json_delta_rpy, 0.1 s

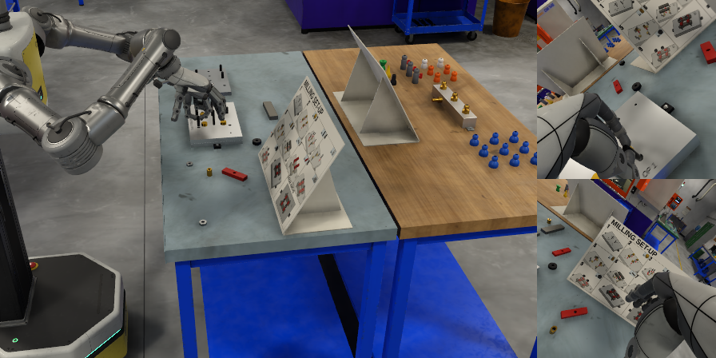R 580 -301 260, 0 0 -100, 100 0 0, 104, tips 9 -10 133, 25 112 135, 7 113 135, -11 113 131. L 599 63 59, 5 -1 -100, -98 18 -5, 0, tips 18 -39 122, 19 -61 124, 7 -48 69, -11 -45 62. Base. Camera 514 -1835 1035, 14 83 -54, 99 -17 0

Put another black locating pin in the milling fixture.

{"left": {"position": {"x": 0.0, "y": -0.2, "z": -1.2}}}
